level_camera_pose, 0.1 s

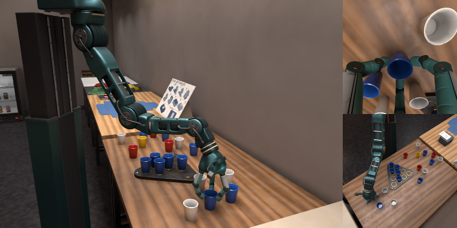R 143 515 803, 0 100 0, -74 0 67, 46, tips 0 -32 152, 28 16 152, -26 15 152. Base. Camera 1352, 0 27 96, 100 -1 0
R536629451500600500426500567046t500500500i500500500m500500500 B500500500

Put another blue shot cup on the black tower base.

R536627451500600500426500567029t500507498i490494497m510494497
